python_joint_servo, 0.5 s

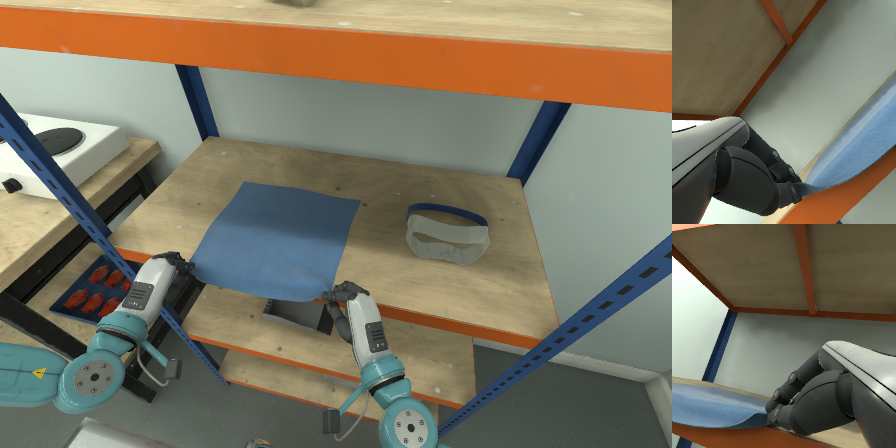R joints 2 11 -54 104 -88 -21 119, 383 94 968, 55 69 -47, 66 0 75, 0, tips 13 42 125, 21 48 125, 2 47 125. L joints 34 80 -98 125 -66 -77 127, 380 373 967, 76 14 -64, -65 0 -76, 0, tips 15 -40 124, 21 -49 125, 5 -42 123. Torso joints 387. Camera 121 19 1444, 67 16 -73, 24 -97 0
right.servo_j([0.036, 0.198, -0.936, 1.814, -1.540, -0.368, 2.078])
right.gripper.move(0.000)
right.move_thumb(0.013, 0.042, 0.125)
right.move_index(0.021, 0.048, 0.125)
right.move_middle(0.002, 0.047, 0.125)
left.servo_j([0.602, 1.405, -1.705, 2.174, -1.154, -1.350, 2.221])
left.gripper.move(0.000)
left.move_thumb(0.015, -0.040, 0.124)
left.move_index(0.021, -0.049, 0.125)
left.move_middle(0.005, -0.042, 0.123)
torso.move(0.387)

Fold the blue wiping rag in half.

right.servo_j([0.085, 0.227, -0.977, 1.908, -1.099, -0.454, 1.738])
right.move_thumb(0.018, 0.073, 0.109)
right.move_index(0.018, 0.029, 0.114)
right.move_middle(0.005, 0.037, 0.120)
left.servo_j([0.649, 1.482, -1.678, 2.269, -1.022, -1.240, 2.141])
left.move_thumb(0.019, -0.071, 0.109)
left.move_index(0.019, -0.027, 0.115)
left.move_middle(0.005, -0.036, 0.119)
